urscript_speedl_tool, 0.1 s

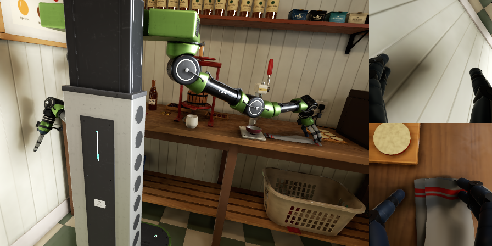R 783 330 1034, 50 86 -10, -6 -8 -100, 86, tips 0 -52 146, 12 50 147, -12 53 146. L -804 485 1018, -58 79 21, 33 46 -82, 126, tips 0 75 145, 12 -74 147, -12 -74 147. Camera 1263, 3 29 96, 100 -10 0

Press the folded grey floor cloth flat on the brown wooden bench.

speedl(in_tool([0.060, 0.027, -0.097, 0.00, 0.00, 0.00]), a=5) # right
rq_move(82) # right
set_thumb([0.000, 0.000, 0.000]) # right
set_index([0.000, 0.000, 0.000]) # right
set_middle([0.000, 0.000, 0.000]) # right
speedl(in_tool([0.000, 0.000, 0.000, 0.00, 0.00, 0.00]), a=5) # left
rq_move(0) # left
set_thumb([0.000, 0.000, 0.000]) # left
set_index([0.000, 0.000, 0.000]) # left
set_middle([0.000, 0.000, 0.000]) # left
